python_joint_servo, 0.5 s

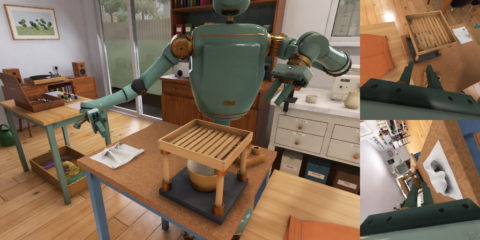R joints -9 43 45 50 148 -111 32, 307 -600 940, 77 56 -30, -33 -5 -94, 14. L joints 76 32 -64 97 105 -81 16, 530 39 1146, 25 -59 -77, -92 -39 0, 34. Torso joints 415. Base. Camera 1183 -274 1334, -93 2 -36, 2 100 -1
right.servo_j([-0.150, 0.753, 0.793, 0.880, 2.576, -1.936, 0.561])
right.gripper.move(0.014)
left.servo_j([1.335, 0.563, -1.116, 1.698, 1.833, -1.410, 0.274])
left.gripper.move(0.034)
torso.move(0.415)
base.move(0.000, 0.000, 0.000)

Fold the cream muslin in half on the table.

right.servo_j([-0.161, 0.726, 0.825, 0.905, 2.591, -1.916, 0.585])
